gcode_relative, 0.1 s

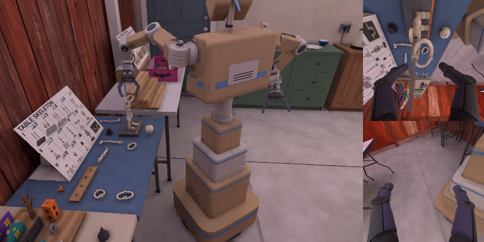R -112 -325 162, -65 56 -51, 74 62 -26, 126, tips 0 -74 146, 0 74 147. L 367 432 261, -43 21 -88, -44 -90 0, 66, tips 0 41 146, 0 -41 146. Base. Camera -928 819 881, 74 -43 -53, -51 -86 -1

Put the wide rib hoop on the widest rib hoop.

T1 G91 G1 X0.1 Y0.4 Z0.2
T2 G91 G1 X-10.3 Y6.3 Z9.6 A0.0 B-0.4 C7.8 S66.0
